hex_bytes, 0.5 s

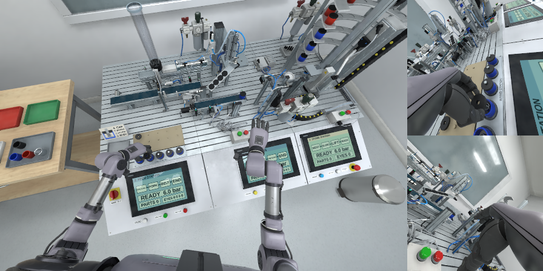R 255 675 281, 27 80 53, 11 -57 81, 96, tips 15 -12 123, 26 105 124, 5 106 125, -16 106 122, -40 102 103. L -331 809 191, 2 100 1, -67 2 -74, 31, tips 15 -23 124, 23 -70 125, 5 -69 125, -12 -43 56, -28 -40 51. Base. Camera 886, 0 93 36, 100 0 0

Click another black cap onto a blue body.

8008008008008008000008008008008008008008008008008008008008008008008018088C9800800800D54800800800800800800800800800800800800800800800800800800
